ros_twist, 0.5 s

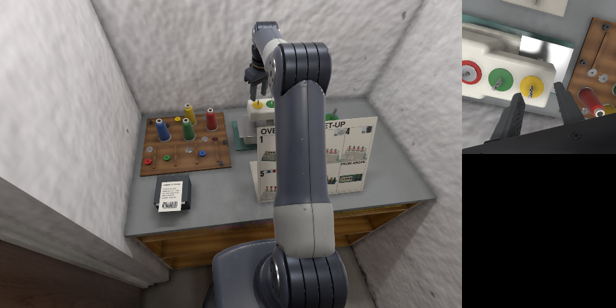R 679 -45 257, 0 0 -100, -50 87 0, 42. Base. Head -7 54. Camera 15 144 818, 58 -7 -81, -13 -99 0

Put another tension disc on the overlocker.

twist: {linear: {x: -0.023, y: 0.138, z: -0.044}, angular: {x: 0.00, y: 0.00, z: 0.70}}
gripper: {position: 0.042}
cmd_vel: {linear: {x: 0.000, y: 0.000}, angular: {z: 0.000}}
head: {pan: 0.00, tilt: 0.00}
